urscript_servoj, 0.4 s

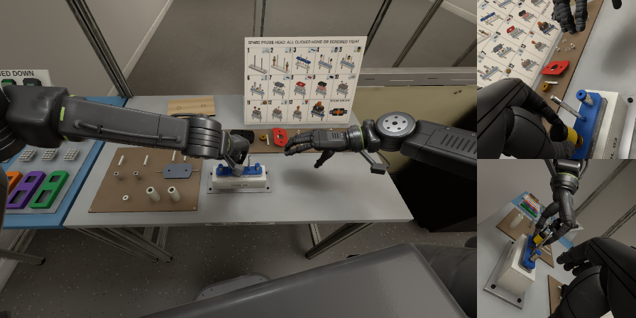R joints 109 95 -128 120 143 -38 -79, 389 -261 115, 16 39 -91, 36 83 42, 81, tips 13 -10 103, 18 89 104, 3 90 105, -11 90 102, -24 88 86. L joints 101 16 -111 115 56 -48 67, 424 -90 101, 0 -1 -100, -65 76 0, 8, tips 13 -24 104, 13 -53 106, 5 -37 54, -9 -33 49, -17 -32 45. Torso joints 740. Base. Head -13 53. Camera 125 -19 535, 58 -13 -80, -23 -97 0
servoj([1.9106, 1.6539, -2.2324, 2.1020, 2.4896, -0.6707, -1.3714]) # right
rq_move(0) # right
set_thumb([0.013, -0.010, 0.103]) # right
set_index([0.018, 0.089, 0.104]) # right
set_middle([0.003, 0.090, 0.105]) # right
set_ring([-0.011, 0.090, 0.102]) # right
set_little([-0.024, 0.088, 0.086]) # right
servoj([1.7603, 0.2805, -1.9430, 2.0003, 0.9706, -0.8311, 1.1715]) # left
rq_move(230) # left
set_thumb([0.013, -0.024, 0.104]) # left
set_index([0.013, -0.053, 0.106]) # left
set_middle([0.005, -0.037, 0.054]) # left
set_ring([-0.009, -0.033, 0.049]) # left
set_little([-0.017, -0.032, 0.045]) # left
set_torso([0.740])
set_base([0.000, 0.000, 0.0000])
set_head([-0.2284, 0.9311])

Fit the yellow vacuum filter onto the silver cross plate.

servoj([1.9108, 1.6534, -2.2327, 2.1014, 2.4905, -0.6710, -1.3722]) # right
servoj([1.7447, 0.2763, -1.9478, 1.9926, 0.9501, -0.8302, 1.1772]) # left
rq_move(255) # left
set_thumb([0.014, -0.043, 0.098]) # left
set_index([0.016, -0.034, 0.098]) # left
set_ring([-0.009, -0.034, 0.049]) # left
set_little([-0.016, -0.032, 0.046]) # left
set_base([0.000, 0.000, 0.0004])
set_head([-0.2273, 0.9299])
